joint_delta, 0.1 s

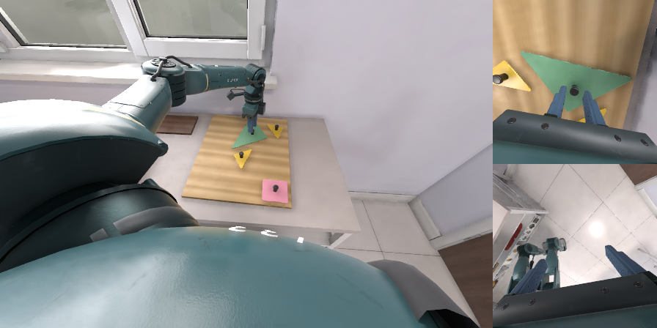R joints 50 91 -21 125 -71 113 -142, 287 -385 310, 0 0 -100, 0 -100 0, 110. L joints 80 47 -95 55 -89 76 -62, 564 416 55, 0 1 -100, 95 32 0, 32. Torso joints 343. Base. Head 40 50. Camera 88 49 526, 49 41 -77, 64 -77 0

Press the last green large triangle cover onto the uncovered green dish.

L499501500503499499503500 B500500500
